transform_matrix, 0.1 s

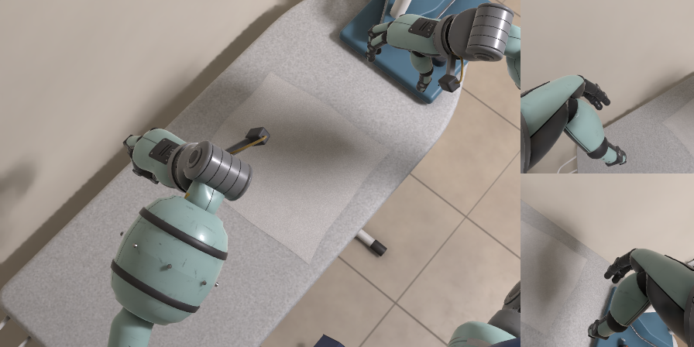R 453 -433 1064, -1 -1 -100, 100 2 -1, 78, tips 15 0 124, 24 93 126, 6 94 125, -10 40 67. L 583 -41 1119, 1 1 -100, -100 -3 -1, 78, tips 15 0 124, 24 -93 126, 6 -94 125, -10 -40 66. Camera 202 273 2266, 23 -32 -92, -76 -65 4
right matrix: -0.016 1.000 -0.015 0.453 1.000 0.016 -0.006 -0.433 -0.006 -0.015 -1.000 1.064; gripper: 0.078; thumb: 0.015 0.000 0.124; index: 0.024 0.093 0.126; middle: 0.006 0.094 0.125; ring: -0.010 0.040 0.067
left matrix: 0.027 -1.000 0.009 0.583 -1.000 -0.027 0.005 -0.041 -0.005 -0.009 -1.000 1.119; gripper: 0.078; thumb: 0.015 0.000 0.124; index: 0.024 -0.093 0.126; middle: 0.006 -0.094 0.125; ring: -0.010 -0.040 0.066

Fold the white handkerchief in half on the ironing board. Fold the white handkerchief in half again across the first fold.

right matrix: -0.035 0.999 -0.006 0.476 0.999 0.035 0.002 -0.409 0.002 -0.006 -1.000 1.043; gripper: 0.071; thumb: 0.015 0.005 0.125; index: 0.023 0.090 0.126; middle: 0.006 0.092 0.125; ring: -0.010 0.040 0.066
left matrix: 0.045 -0.999 0.008 0.564 -0.999 -0.045 0.006 -0.075 -0.005 -0.009 -1.000 1.088; gripper: 0.070; thumb: 0.015 -0.006 0.125; index: 0.023 -0.090 0.126; middle: 0.006 -0.090 0.125
